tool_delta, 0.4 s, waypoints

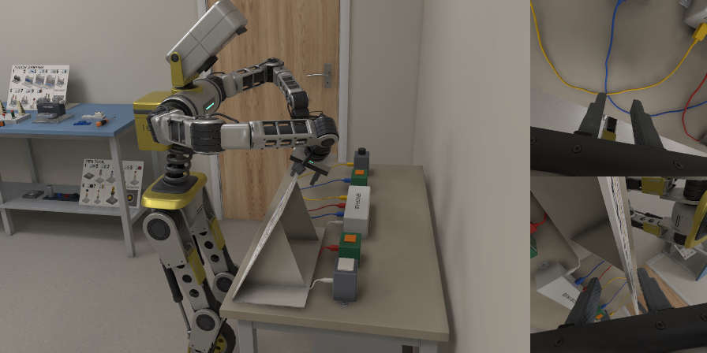R 88 556 1371, -23 79 56, -89 -40 20, 50. L 119 654 1817, 7 100 0, -2 0 -100, 34. Base. Camera 806, -1 37 93, 100 4 0

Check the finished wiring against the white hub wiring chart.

R488511437500500500500 L500500500 B500500500
